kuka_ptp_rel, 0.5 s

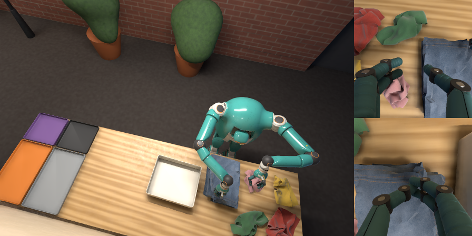R joints 87 37 -69 74 -106 81 -34, 596 -95 946, 25 0 -97, -1 -100 -1, 0, tips 0 -1 143, 12 2 145, -12 2 145. L joints 100 61 -76 118 -106 81 -8, 493 128 1062, 50 0 -87, 0 -100 0, 37, tips 0 28 146, 12 -27 147, -12 -26 147. Torso joints 485. Base. Camera 880 -436 2483, -48 -6 -87, -22 97 5

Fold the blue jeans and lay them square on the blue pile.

R: PTP_REL {A1 -0.38, A2 -2.64, A3 -0.60, A4 -5.67, A5 -0.43, A6 -1.97, A7 -2.93}
L: GRIP(37.0)
